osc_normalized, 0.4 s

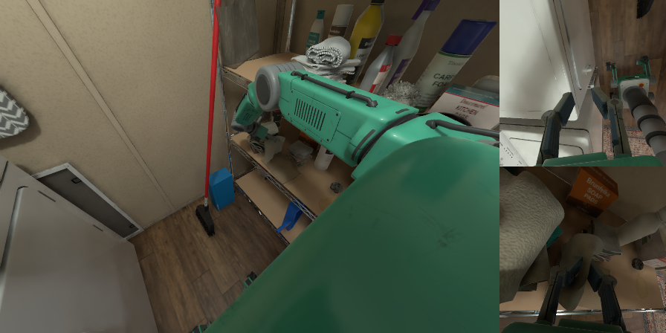R 550 -586 761, -32 -71 -62, -93 10 36, 4. L 450 251 1083, 1 22 -98, 0 -98 -22, 29. Base. Head -40 47. Camera 105 -52 1296, 52 -44 -73, -64 -77 0

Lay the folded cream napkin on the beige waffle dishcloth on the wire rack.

[-0.223, 0.024, -0.182, 0.000, -0.021, 0.002, 1.00, 0.000, 0.000, 0.000, 0.000, 0.000, 0.000, 0.50, 0.000, 0.000, 0.000, 0.000, 0.000]
